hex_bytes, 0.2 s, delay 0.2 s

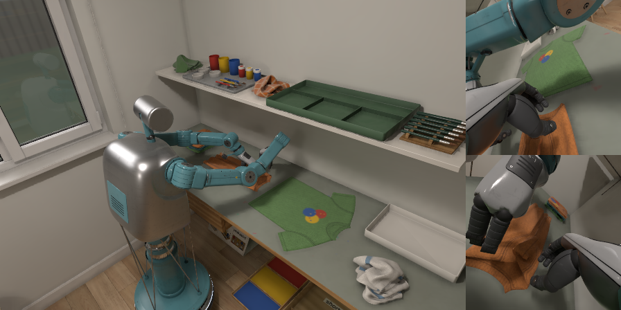R 99 988 1469, -1 100 0, -61 0 79, 32, tips 15 23 125, 21 70 126, 4 71 125. L 5 994 1390, 0 100 0, -91 0 41, 31, tips 15 -24 124, 21 -70 125, 4 -70 125. Base. Camera 1875, -5 52 85, 100 9 0

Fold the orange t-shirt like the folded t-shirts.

8088118BD8097E97D5A978008008008008008008008008008227A88BF81A80584BAC4800800800800800800800800800800800800
